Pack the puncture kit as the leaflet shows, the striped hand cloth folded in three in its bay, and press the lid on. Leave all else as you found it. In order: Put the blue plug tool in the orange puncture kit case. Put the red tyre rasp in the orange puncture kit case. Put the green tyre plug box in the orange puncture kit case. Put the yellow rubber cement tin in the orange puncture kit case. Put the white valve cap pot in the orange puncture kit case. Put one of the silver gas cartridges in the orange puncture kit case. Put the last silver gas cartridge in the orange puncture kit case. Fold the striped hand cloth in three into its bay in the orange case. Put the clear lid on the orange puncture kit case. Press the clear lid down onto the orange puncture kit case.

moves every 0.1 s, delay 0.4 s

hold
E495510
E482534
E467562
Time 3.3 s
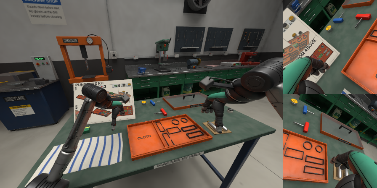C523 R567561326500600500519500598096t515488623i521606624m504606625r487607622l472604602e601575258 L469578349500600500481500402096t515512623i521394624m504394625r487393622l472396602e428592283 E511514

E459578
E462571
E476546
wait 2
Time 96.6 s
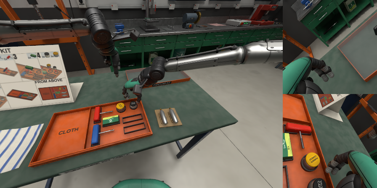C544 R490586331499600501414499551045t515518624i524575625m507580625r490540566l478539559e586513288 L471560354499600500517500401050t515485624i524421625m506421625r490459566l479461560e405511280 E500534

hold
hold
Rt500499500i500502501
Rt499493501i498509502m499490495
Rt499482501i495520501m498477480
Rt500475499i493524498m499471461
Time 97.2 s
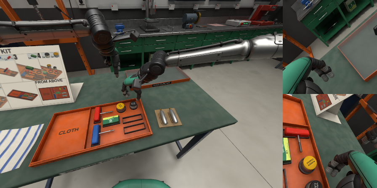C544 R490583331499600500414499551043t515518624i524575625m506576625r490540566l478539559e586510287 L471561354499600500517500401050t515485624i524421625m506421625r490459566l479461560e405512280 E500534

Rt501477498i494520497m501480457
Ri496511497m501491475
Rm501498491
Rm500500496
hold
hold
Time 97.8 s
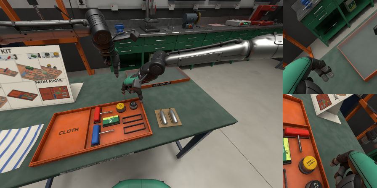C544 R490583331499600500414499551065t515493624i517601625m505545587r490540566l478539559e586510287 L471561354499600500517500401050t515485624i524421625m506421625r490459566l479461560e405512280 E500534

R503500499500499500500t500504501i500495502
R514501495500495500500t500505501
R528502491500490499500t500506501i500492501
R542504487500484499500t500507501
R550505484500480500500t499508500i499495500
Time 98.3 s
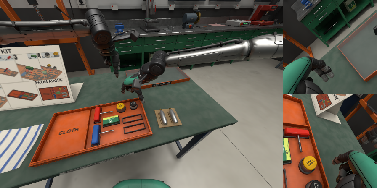C544 R490583331499600500414499551072t515488623i515606624m506544575r490540566l478539559e586510287 L471561354499600500517500401050t515485624i524421625m506421625r490459566l479461560e405512280 E500534

R554507480499479500500t500510499i500492498e542524472
R556507478499478500500t500511492i500487490e538519468
R556506478499478500500t500512485i500487486
R555505478499478499500t500511484i501489485
R547503482499481499500t501509489i502490491
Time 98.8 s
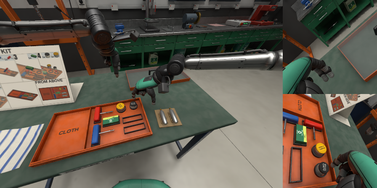C544 R506584326500600501405500531057t515498625i515596625m506544575r490540566l478539559e602519280 L471561354499600500517500401050t515485624i524421625m506421625r490459566l479461560e405512280 E500534

R536501487499486499500t501511495i501490496
R520499493499492499500t500505498i500498498m500500499r500500499
Rt500501499i500499500r500499500
R501500500t500501500i500498501r500499500
Ri500497501r500500501
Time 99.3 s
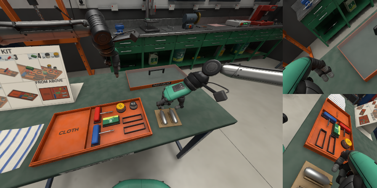C544 R535587315500600501400500493029t516516608i516576608m506544575r490540566l478539559e618528263 L471561355499600500517500401050t515485624i524421625m506421625r490459566l479461560e404512281 E500534

Rt500503500r500501500
Rt501504499i501495498r500501499
R500505500t500501500i500500499r500501500
R501515500500501500500t500502499i500497499r500500499
R501523501t500499501i500502501r500500501
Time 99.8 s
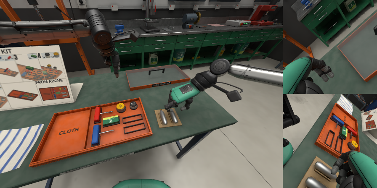C544 R540587313501600500401501486020t516522606i517570608m506544574r490540566l478539559e620529260 L471561355499600500517500401050t515485624i524421625m506421625r490459566l479461560e405512280 E500534

R502525500500501501500e499504502
R501522500
R500518500
R500512500
hold
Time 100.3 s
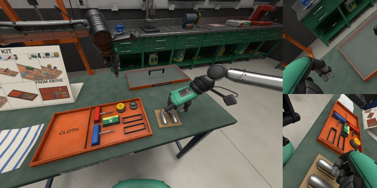C544 R540593314501600500401501487016t517525606i517568607m506544574r490541566l478539559e620531261 L471561355499600500517500401050t515485624i524421625m506421625r490459566l479461560e405512281 E500534

hold
Rt501503499i500497500
Rt501505499i500495500
hold
Rt500503500i500495500
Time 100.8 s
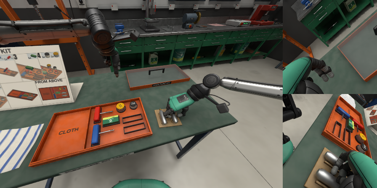C544 R541601314500600500401500488017t517524607i517569608m506544574r490541567l478539559e620532261 L471560354499600500517500401050t515485624i524421625m506421625r490459566l479461560e405511280 E500534

Ri501495500
Rt500502500i500499500
Rt500499500i500499500
Rt500500499i500497499r500500499
Rt500503499i501495498m500500497r500500497l501500498
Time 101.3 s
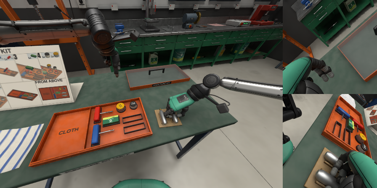C544 R541601314500600500401500488010t518529606i517565608m506543574r490541567l478539559e620532261 L471560354499600500517500401050t515485624i524421625m506421625r490459566l479461560e405512280 E500534

Rt500505498i501494497
R500500500m500500497r500500497l501500497
Rt500506498i501493497m501500497r500500497
Rm501500497r500500497l500500498
R500499500m500500497r500500497l500500498
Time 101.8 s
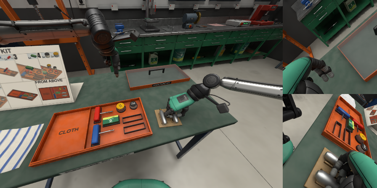C544 R541601314500600500401500488009t518529606i518563608m506543573r490541565l479539559e620532261 L471560354499600500517500401050t515485624i524421625m506421625r490459566l479461560e405511280 E500534

R500496500m500500497r500500497l500500498
R500491500
R500482500m500500497r500501497l500501498
R500474500
R500470499
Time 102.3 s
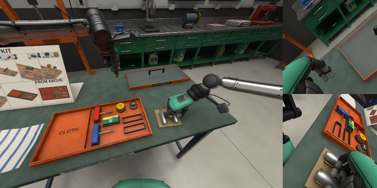C544 R541601314500600500401500488008t517530606i518563608m507544568r490540561l479540555e620532261 L471560354499600500517500401050t515485624i524421625m506421625r490459566l479461560e405512280 E500534

R499470499m500501498r499501499l500501498
R499481500
R500493500
Rm500501500r500501499
hold
